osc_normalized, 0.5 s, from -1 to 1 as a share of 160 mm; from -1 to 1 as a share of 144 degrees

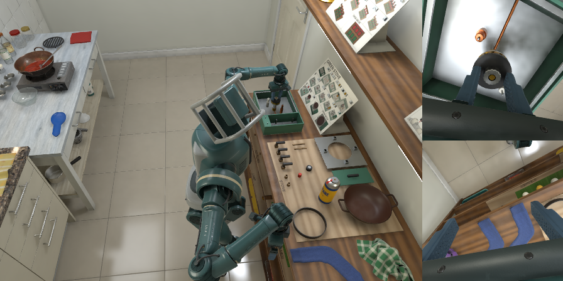R 271 -366 297, 0 0 -100, 0 100 0, 110. L 288 666 117, 0 0 -100, -90 -44 0, 36. Base. Camera 139 -852 1390, -12 65 -75, 99 16 -1

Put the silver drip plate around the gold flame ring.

[0.000, 0.000, 0.000, 0.000, 0.000, 0.000, -1.00, 0.009, -0.011, 0.118, 0.000, 0.000, -0.004, 0.25, 0.000, 0.000, 0.000]
